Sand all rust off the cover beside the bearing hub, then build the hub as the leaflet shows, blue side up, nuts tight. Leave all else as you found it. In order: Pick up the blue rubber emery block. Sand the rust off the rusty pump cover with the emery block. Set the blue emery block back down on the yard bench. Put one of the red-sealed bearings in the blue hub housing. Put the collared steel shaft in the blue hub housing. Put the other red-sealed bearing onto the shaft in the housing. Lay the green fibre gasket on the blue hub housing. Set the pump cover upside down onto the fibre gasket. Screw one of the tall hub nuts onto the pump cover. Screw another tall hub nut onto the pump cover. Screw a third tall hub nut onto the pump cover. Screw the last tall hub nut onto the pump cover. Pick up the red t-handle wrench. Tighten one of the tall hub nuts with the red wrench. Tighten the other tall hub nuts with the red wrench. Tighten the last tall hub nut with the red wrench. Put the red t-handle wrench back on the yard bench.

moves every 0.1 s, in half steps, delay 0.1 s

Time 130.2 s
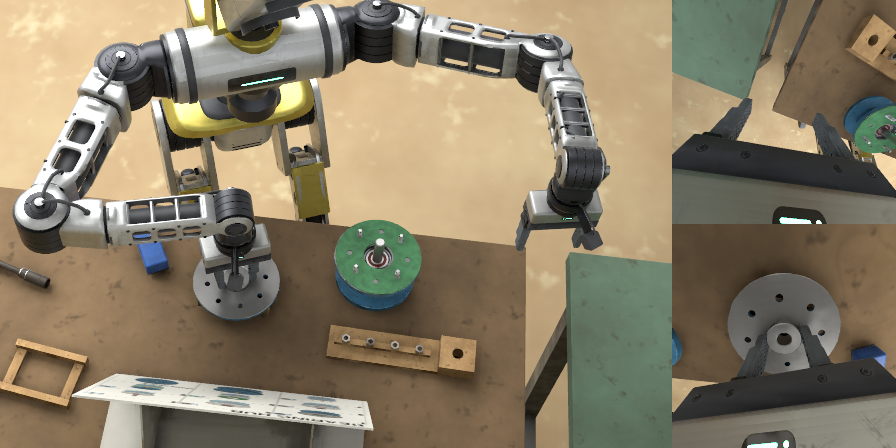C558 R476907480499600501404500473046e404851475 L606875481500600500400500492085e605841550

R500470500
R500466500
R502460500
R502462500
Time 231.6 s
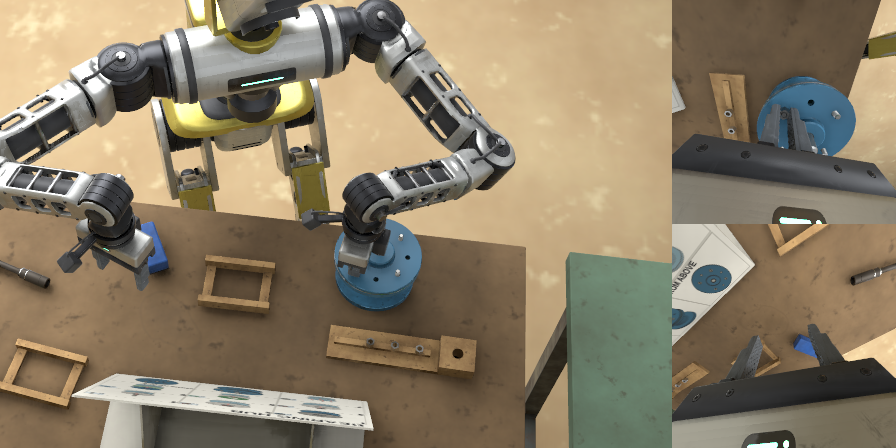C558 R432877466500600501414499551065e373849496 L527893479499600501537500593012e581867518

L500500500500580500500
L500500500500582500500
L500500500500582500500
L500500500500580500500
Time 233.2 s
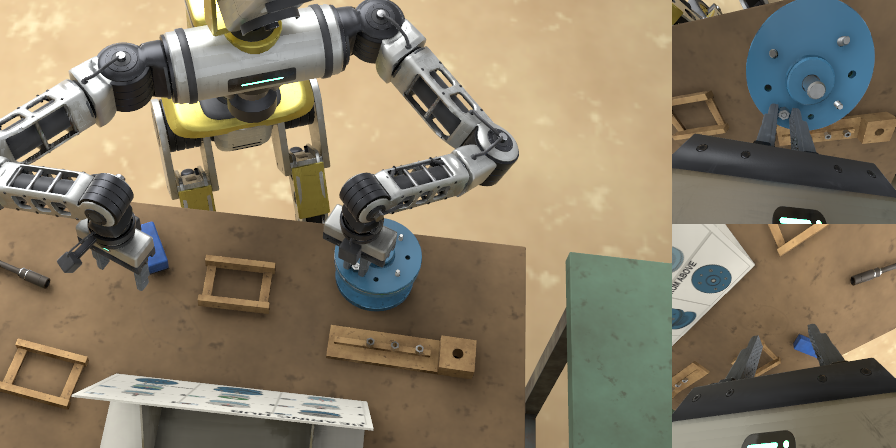C558 R432877466500600501414499551065e373849496 L527893479501600501587500451021e582863518

hold
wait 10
L500500500500456500500e510470502
L500500500500414500500e521434507
L500498498498396500500e520428509
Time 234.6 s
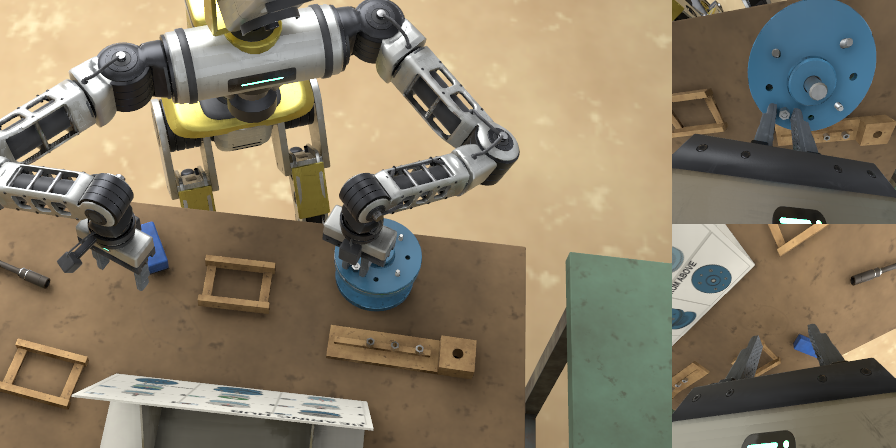C558 R432877466500600501414499551065e373849496 L527893479501600501592500461021e583861518

L500500498498394500500
L500500500500394500500
L500500500500394500500e502496500
L500500500498394500500
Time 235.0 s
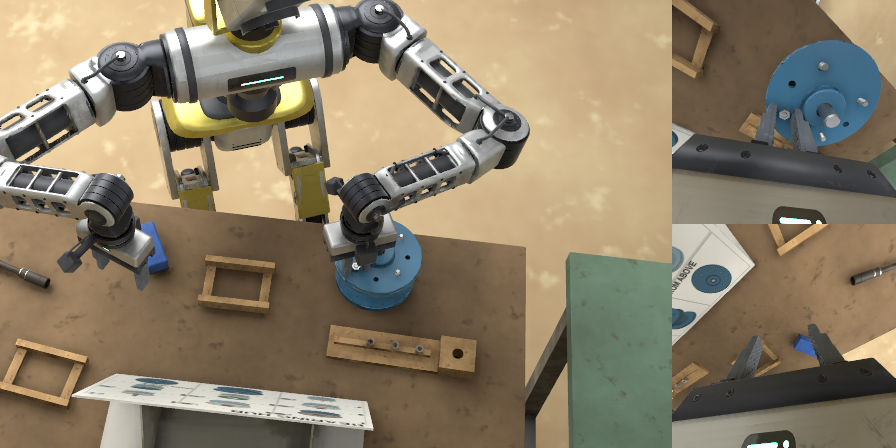C558 R432877466500600501414499551065e373849496 L527893479500600501589499545021e585852519

L500500500498394500500
L500500500500394500500
L500500500500394498500
L500500500500394498500e500494500
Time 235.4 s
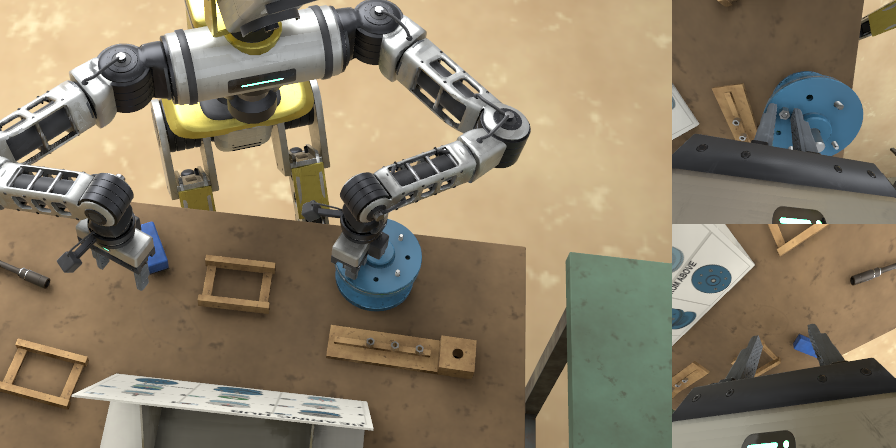C558 R432877466500600501414499551065e373850496 L527893479500600500541500591021e585852519

L500500500500394500500
L500500500498394500500
L500502500498394500500
L500500500500394500500
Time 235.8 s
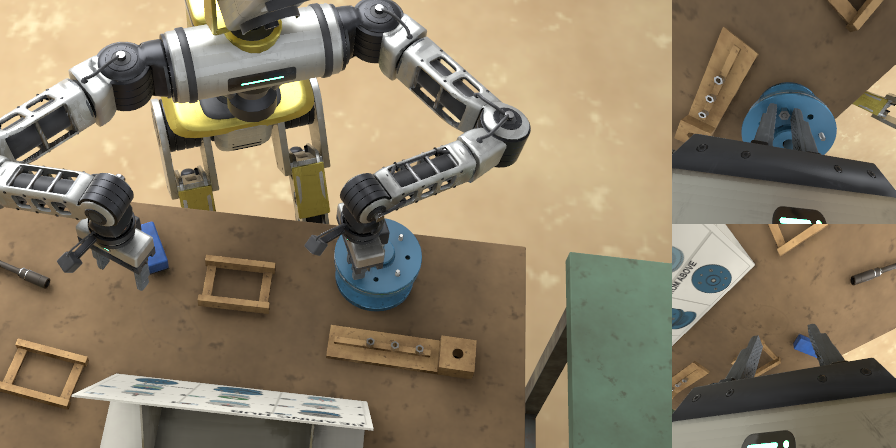C558 R432877466500600501414499551065e373849496 L527893479501600500464500593021e585851519

L502500500500394500500e502494500
L500500500500396498500
L500500500499396498500
L500500500498394500500
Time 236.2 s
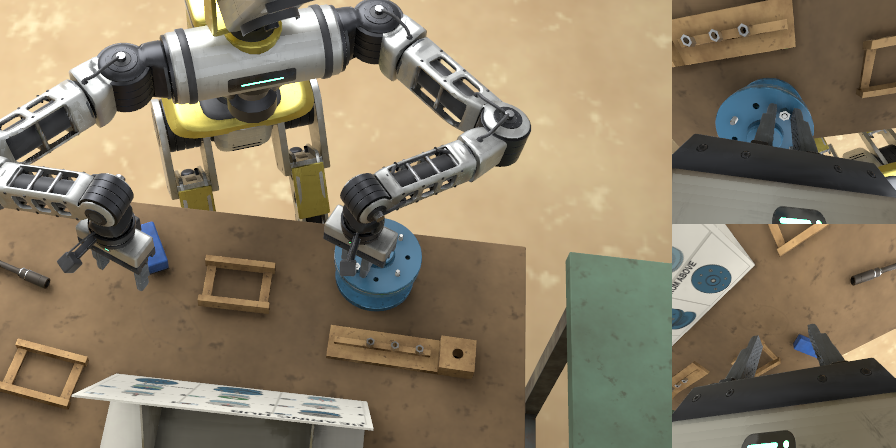C558 R432877466500600501414499551065e373849496 L527894479501600501409501542021e585851519

L500500500500394500500
L500500500500394500500e500494500
L498500501498402500500
L500500502498438500500
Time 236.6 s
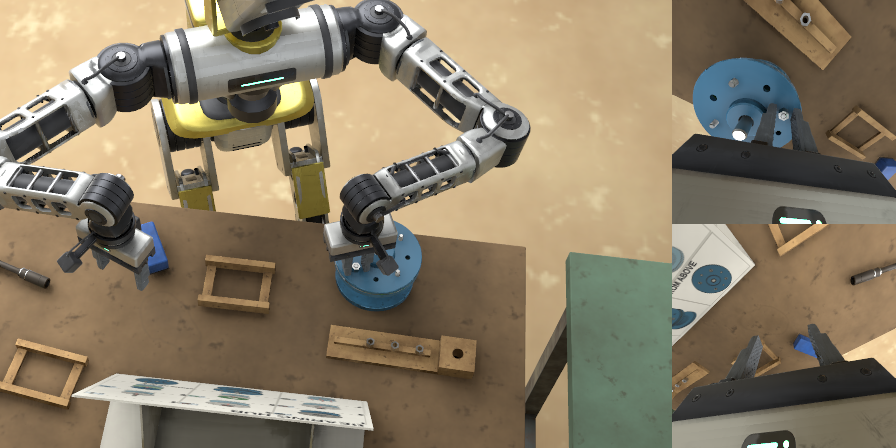C558 R432877465500600501414499551065e373849496 L527893479501600501410502457021e585850519

L500500500500476500500
hold
hold
L500500500500502500479
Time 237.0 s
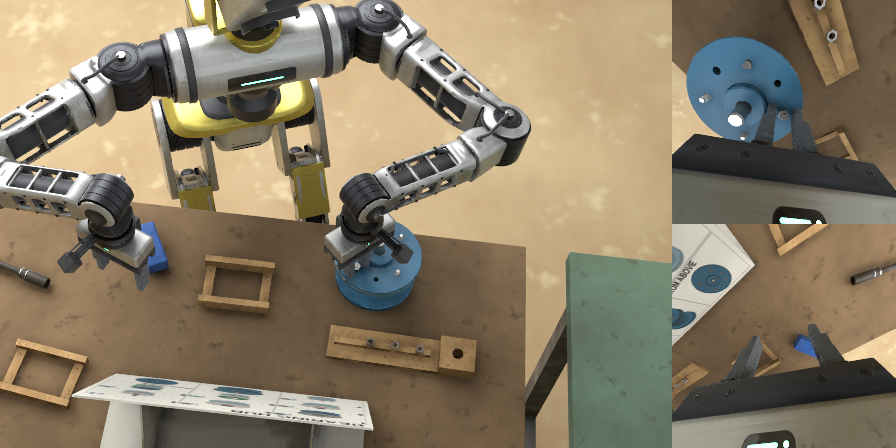C558 R432877466500600501414499551065e373849496 L527893479501600501419502441021e585850519

hold
L500500500500500500500
hold
hold
